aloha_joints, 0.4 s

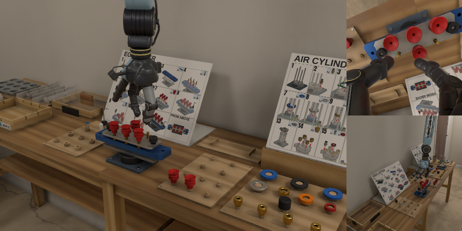R joints 10 66 6 110 -36 4 -36, 618 -38 951, 3 4 -100, 44 90 5, 37, tips 0 -31 176, 30 124 157, 0 29 178, -30 123 159. Torso joints 874. Base. Camera -279 -722 1381, 79 50 -36, 53 -85 -1
[0.179, 1.144, 0.098, 1.919, -0.626, 0.075, -0.630, 0.24, 0.000, -0.031, 0.176, 0.030, 0.124, 0.157, 0.000, 0.029, 0.178, -0.030, 0.123, 0.159, 0.874, 0.000, 0.000, 0.000]

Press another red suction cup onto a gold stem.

[0.284, 1.146, 0.067, 1.947, -0.561, 0.033, -0.567, 0.24, 0.000, -0.032, 0.176, 0.030, 0.125, 0.158, 0.000, 0.029, 0.178, -0.030, 0.125, 0.157, 0.874, 0.000, 0.000, 0.000]
